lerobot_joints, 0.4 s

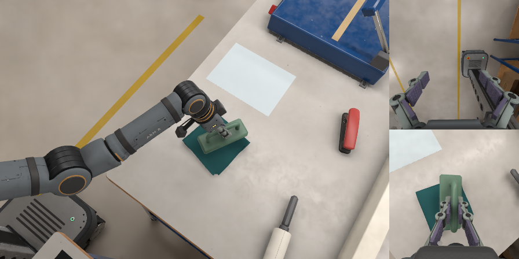R joints 49 29 48 5 -76 11, 656 -565 100, 29 -36 -89, -52 -84 17, 12. L joints -7 128 122 120 -65 27, 404 334 254, 0 0 -100, 0 -100 0, 106. Torso joints 766. Camera 279 -712 975, 34 23 -91, 59 -81 1
{"right_j1.pos": 48.7, "right_j2.pos": 29.4, "right_j3.pos": 47.8, "right_j4.pos": 4.6, "right_j5.pos": -76.1, "right_j6.pos": 10.7, "right_grip.pos": 12, "left_j1.pos": -6.7, "left_j2.pos": 128.1, "left_j3.pos": 122.0, "left_j4.pos": 120.3, "left_j5.pos": -64.8, "left_j6.pos": 27.4, "left_grip.pos": 100, "t1.pos": 765.8}

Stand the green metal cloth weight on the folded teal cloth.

{"right_j1.pos": 46.9, "right_j2.pos": 29.5, "right_j3.pos": 48.3, "right_j4.pos": 5.3, "right_j5.pos": -74.8, "right_j6.pos": 11.3, "right_grip.pos": 0, "left_j1.pos": -6.2, "left_j2.pos": 126.9, "left_j3.pos": 122.2, "left_j4.pos": 119.3, "left_j5.pos": -65.6, "left_j6.pos": 27.9, "left_grip.pos": 100, "t1.pos": 766.3}
